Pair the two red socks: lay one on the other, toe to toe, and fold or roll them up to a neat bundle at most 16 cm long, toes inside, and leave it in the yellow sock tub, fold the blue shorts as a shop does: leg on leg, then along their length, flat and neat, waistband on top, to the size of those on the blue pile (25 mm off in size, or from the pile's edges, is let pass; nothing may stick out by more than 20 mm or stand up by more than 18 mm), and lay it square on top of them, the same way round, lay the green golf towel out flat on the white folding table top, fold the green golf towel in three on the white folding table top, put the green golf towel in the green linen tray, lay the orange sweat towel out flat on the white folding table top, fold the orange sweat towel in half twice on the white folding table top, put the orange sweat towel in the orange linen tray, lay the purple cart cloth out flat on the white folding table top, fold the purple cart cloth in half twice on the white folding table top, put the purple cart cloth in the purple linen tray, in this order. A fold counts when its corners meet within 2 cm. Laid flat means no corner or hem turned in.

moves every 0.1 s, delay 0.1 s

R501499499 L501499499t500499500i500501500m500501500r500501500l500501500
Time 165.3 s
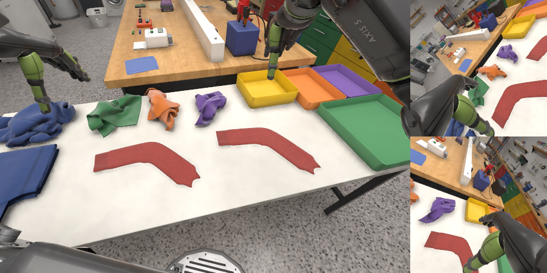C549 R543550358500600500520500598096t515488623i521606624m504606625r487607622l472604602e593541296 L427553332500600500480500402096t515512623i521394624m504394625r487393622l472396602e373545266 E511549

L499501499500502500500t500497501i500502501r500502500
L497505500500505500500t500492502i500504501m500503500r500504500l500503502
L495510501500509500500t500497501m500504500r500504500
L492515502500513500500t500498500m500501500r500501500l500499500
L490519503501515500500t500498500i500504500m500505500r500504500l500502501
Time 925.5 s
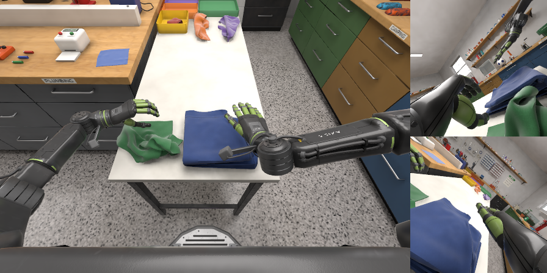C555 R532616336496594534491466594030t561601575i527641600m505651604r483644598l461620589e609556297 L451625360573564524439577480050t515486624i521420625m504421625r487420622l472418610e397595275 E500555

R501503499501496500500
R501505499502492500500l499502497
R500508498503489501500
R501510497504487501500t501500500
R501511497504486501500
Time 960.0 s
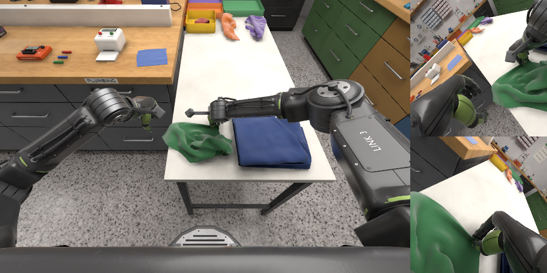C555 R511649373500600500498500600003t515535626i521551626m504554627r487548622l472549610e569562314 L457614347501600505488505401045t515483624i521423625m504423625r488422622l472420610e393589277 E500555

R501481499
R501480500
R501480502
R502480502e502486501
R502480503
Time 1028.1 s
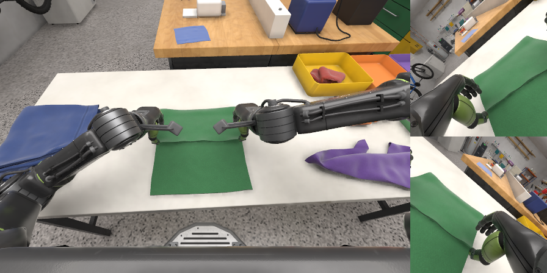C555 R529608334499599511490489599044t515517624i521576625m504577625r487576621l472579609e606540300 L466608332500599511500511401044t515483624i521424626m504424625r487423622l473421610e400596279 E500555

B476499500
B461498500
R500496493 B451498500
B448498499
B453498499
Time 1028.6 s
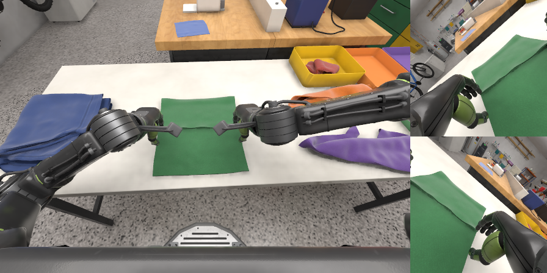C555 R529607333499599511490489599044t515517624i521576625m504577625r487576621l472579609e606539303 L465607331500599511500511401044t515483624i521424626m504424625r487423622l473421610e400596282 E500555

B464498500
B480499500
hold
hold
hold
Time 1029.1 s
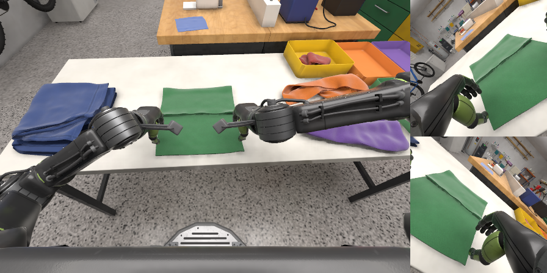C555 R529608335499599511490489599044t515517624i521576625m504577625r487576621l472579609e606540301 L465608332500599511500511401044t515483624i521424626m504424625r487423622l473421610e400596279 E500555

hold
hold
hold
hold
hold
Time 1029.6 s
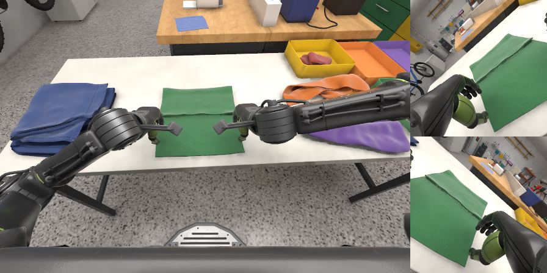C555 R529608335499599511490489599044t515517624i521576625m504577625r487576621l472579609e606540301 L465608332500599511500511401044t515483624i521424626m504424625r487423622l473421610e400596279 E500555

R500501497499500500500 L501501497499500500500
R500503493498500500500m500499500l500499500 L501502493498500500500
R500505490496500500500 L502504490496500500500
R500506488495500499500t500501500 L502505489495500500500t500499500i500501500r500501500l500501500
R500506489495500499500 L502506489495500500500m500501500
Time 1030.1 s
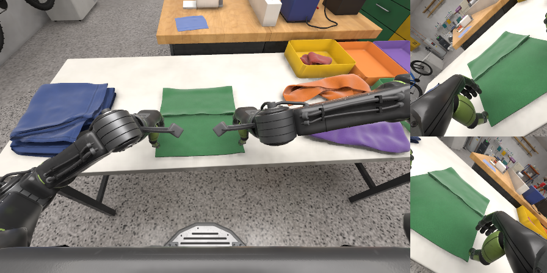C555 R529610331499600506490494599044t515517624i521576625m504576625r487576621l472578609e606540300 L466610329500600506500506400044t515483624i521424626m504424625r487423622l473421610e401597279 E500555

R500506490496500500500 L501505490496501500500
R500505492497500500500 L501504493497501500500
R501503494498500500500 L501502495498500500500
hold
R500500499499500500500
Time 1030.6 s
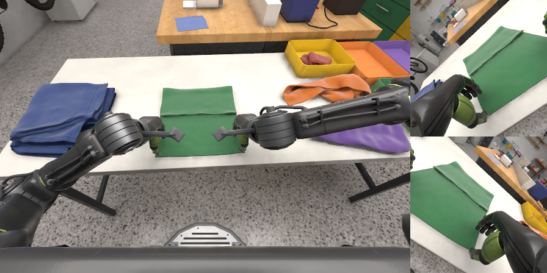C555 R529613327500600500490500600043t515518624i521576625m504576625r487576621l472578609e606542301 L467612325500600500499500400042t515482624i521425626m504425625r487424622l473422610e401598278 E500555

L500499499
hold
L500500499
R500501498 L500502498
R499504498 L500505498
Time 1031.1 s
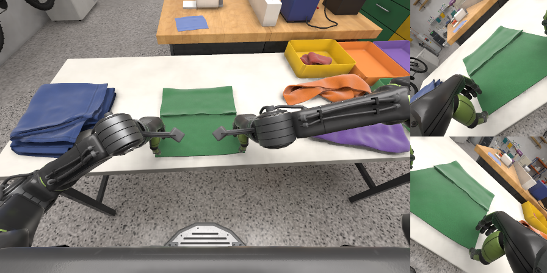C555 R529613327500600500490500600043t515518624i521576625m504576625r487576621l472578609e606542301 L467613325500600500499500400042t515482624i521425626m504425625r487424622l473422610e401598278 E500555

R499508497 L501509497
R499510497501500500500 L501511496
R499511497 L501511496
R498509497e494504504 L500510496
R498506498 L500507497e499501497
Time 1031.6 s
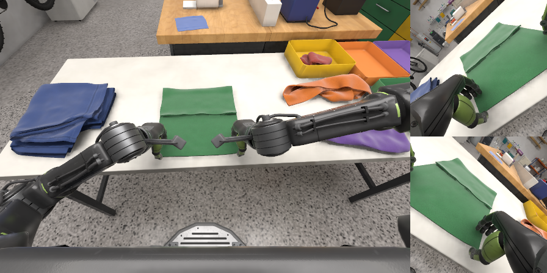C555 R529618326500600500490500600043t515518624i521576625m504576625r487576621l472578609e605545302 L467618323500600500499500400042t515482624i521425626m504425625r487424622l473422610e401600275 E500555

R499504498 L500504498e500503500
R500503498 L501502498
L501499499500500500500
hold
L500499499
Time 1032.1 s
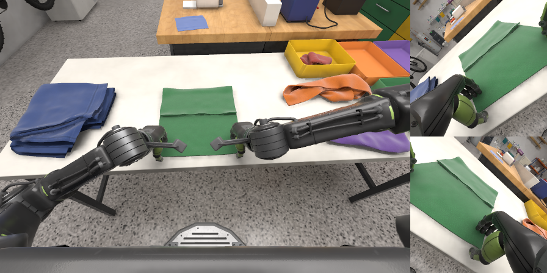C555 R528620326500600500490500600043t515518624i521576625m504576625r487576621l472578609e604546303 L467620323500600500499500400042t515482624i521425626m504425625r487424622l473422610e400601273 E500555

hold
R500500499 L500500499
R500501499 L500501499
R500501499 L500502499
R500501499
R501502499i500499500 L500501499
L500502499
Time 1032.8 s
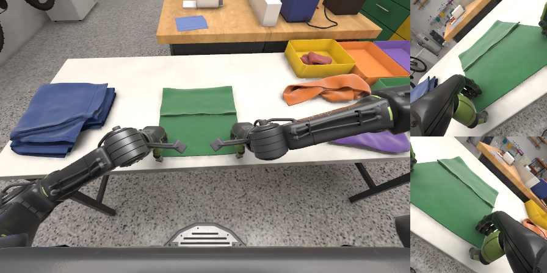C555 R528620326500600500490500600043t515518624i521576625m504576625r487576621l472578609e604547303 L467620323500600500499500400042t515482624i521425626m504425625r487424622l473422610e400601273 E500555

R500501499 Li500499499
Li500499500m500499501
L500501499
hold
Rr500495500l500496500 Lr500504500l500504500
R500501500t500505500i500498500m500499500r500494500l500494500 L500501500t500495500i500502500m500501500r500506500l500506500
R500501502i500496500m500496500r500496500l500496500 L500501502t500496500i500505500m500505500r500505500l500502500
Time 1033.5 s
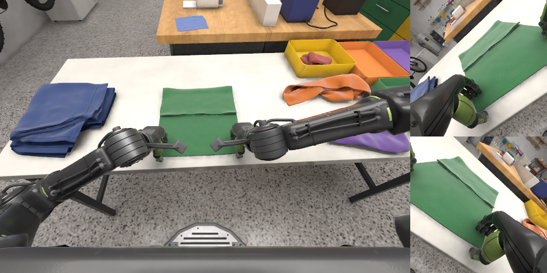C555 R528621326500600501490499600042t515518624i521575625m504575625r487574621l472576609e604547303 L467621323500600501499501400042t515482624i521425625m504425625r487426622l473424610e400601273 E500555

R500501502i500495500m500496500r500497500l500497500 L500501503t500496500i500505500r500503500l500503500
R500501502t500504500i500496500m500496500r500496500l500496500 L500501503t500496500i500505500m500504500r500504500l500504499
R500501502t500504500i500496500m500496500 L500501502i500505500m500504500l500503499
R500501502t500504500i500496500m500496501r500496500l500495500 L500501502t500496500i500505500m500504500r500506500l500505500
R500501502t500504500i500496500m500497501r500496500l501496500 L500501502t500496500i500505500m500504501l500504500
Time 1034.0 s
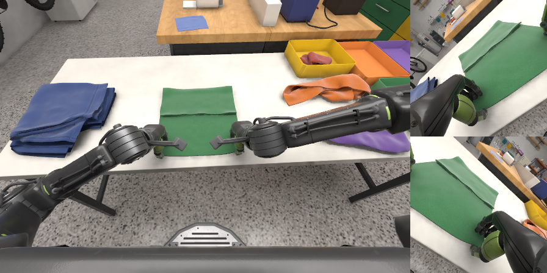C555 R528621328500600501490499600029t515525624i521569625m504569624r487568621l472570609e603547303 L467621325500600501499501400029t515476624i521432625m504432625r487433622l473430609e400601274 E500555

R500501502t500504500i500496500m500496501r500496500l501494500 L500501502t500496500i500505500m500504501r500506500l500505500
R500501502t500504500i500496500m500496500r500496500 L500502502t500496500i500505500m500504501l500505500
R500501502t500505500i500496500m500496500r500496500l500495500 L500502502t500496500i500505500m500505500r500506500l500505500
R500501502t500505500i500496500m500496500r500496500l500496500 L500501501t500496500i500505500m500505500l500505500
R500501502t500505500i500496501m500496501r500495500l500495500 L500501501t500496500i500505500m500505500r500506500l500505500
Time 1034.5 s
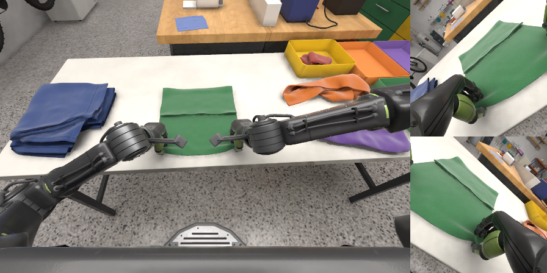C555 R528621330500600501490499600017t515530625i521562625m504562625r487562621l473562609e603547303 L467621326500600501499501400016t515470624i521439625m504439625r487441622l472437609e401601274 E500555

R500501502t500505500i500497501m500496501r500495500l500495500 L500502502t500496500i500506500m500504500r500506500l500505500
R500501502t500505500i500496501m500496501r500495500l500495500 L500502502t499495500i500506500m500504500r500506500l500505500
Rt500505500i500495500m500495500r500495500l500495500 Lt499495500i500506500m500504501r500506500l500505500
Rt500506500i500494500m500495500r500495500l500495500 L500501499t500495500i500506500m500504501r500506500l500505500
Rt500506500i500494500m500495500r500495500l500495500 Lt500494500i500507499m500505500l500505500
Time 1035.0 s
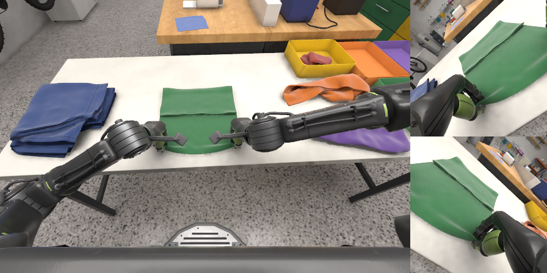C555 R528621331500600501490499600004t515536625i521556626m504556625r487554621l472555609e603547303 L467621328500600501499501400005t515465625i521446626m504445625r487449622l472445609e401600275 E500555

Rt500507499i500493499m500495500r500495500l500495500 Lt500492499i500507498m500506499l500505500
Rt500505499i500493498m500494500r500495500 Lt500496499i500503499m500506499
Rt500507498i500495499m500498499 Lm500504499
Rt500513496i499493498m500497498 Lt500488497i499506498m500502499
Rt501519494i499490496m500496497 Lt501482495i499509497m501503498
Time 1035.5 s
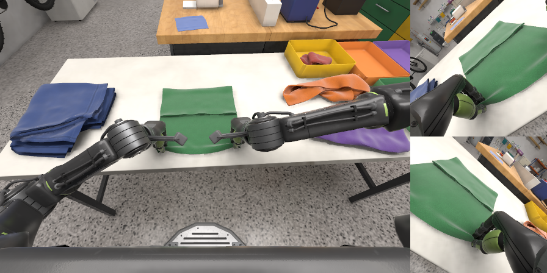C555 R528620331500600501490499600002t515536626i521552626m504553626r487548622l472549609e603547303 L467620328500600501499501400003t515467626i521449626m504449626r487453622l472451609e401600275 E500555

Rt501522493i499489496m500495498 Lt501477493i499511496m501504497
hold
Lt501479493
Rm501494497
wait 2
R502499499 L500499499
R502494499499500499500 L499495500499500501500
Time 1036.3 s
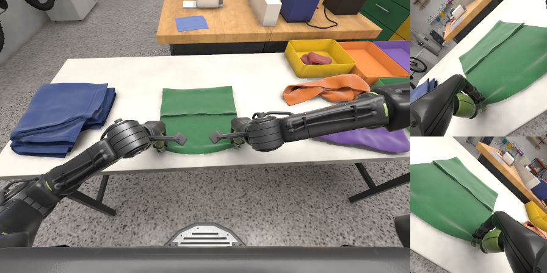C555 R528620331500600501490499600000t516537626i522552626m504553626r487547622l472549609e603547303 L467620328500600500499500400001t516465626i522449626m504448625r487453622l472451609e401600275 E500555

R503488500 L499489501
R503482501499500500500 L498483502499500500500
R502481501 L499480503499500500500
R500480502498500499500 L499481504498500500500
R500481505 L499482507498500500500
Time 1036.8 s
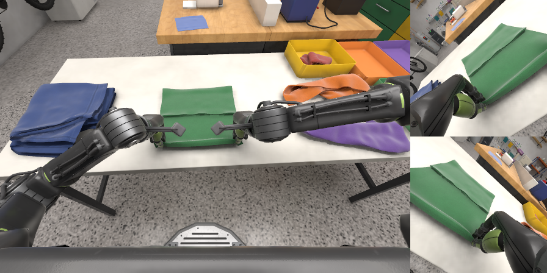C555 R529613331500600498490502600000t516537626i522552626m504553626r487547622l472549609e605543301 L467613329500600498499498400001t516465626i522449626m504448625r487453622l472451609e402598279 E500555

R500481509499500500500e498486499 L500482510
R500483512499500500500 L500483513499500500500
R500484515499500500500 L499484515499500500500e502486516
R499487515499500500500 L499487514498500500500e497483516
R498488514499500500500 L499488513e498485513
